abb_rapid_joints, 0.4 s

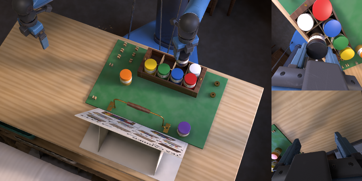R joints 9 31 79 0 -109 2, 601 -302 234, 0 0 -100, -20 -98 0, 94. L joints 7 -15 123 0 -108 43, 336 246 160, 1 0 -100, 77 -64 0, 52. Torso joints 815. Base. Camera 1191 489 1614, -38 -21 -90, -48 88 0
T_ROB_R: MoveAbsJ [9.3,30.7,78.8,-0.2,-109.4,2.4], vmax, fine, tool0;
T_ROB_R: g_MoveTo 94.0;
T_ROB_L: MoveAbsJ [6.7,-14.8,123.1,0.0,-107.9,43.5], vmax, fine, tool0;
T_ROB_L: g_MoveTo 51.5;
Set_torso [815.0];
Set_base [0.0,0.0,0.0];

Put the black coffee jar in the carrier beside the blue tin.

T_ROB_R: MoveAbsJ [9.3,30.6,78.9,-0.2,-109.4,2.4], vmax, fine, tool0;
T_ROB_L: MoveAbsJ [7.1,-15.6,118.7,-0.1,-102.8,43.6], vmax, fine, tool0;
T_ROB_L: g_MoveTo 40.3;
Set_base [0.2,-0.1,0.0];
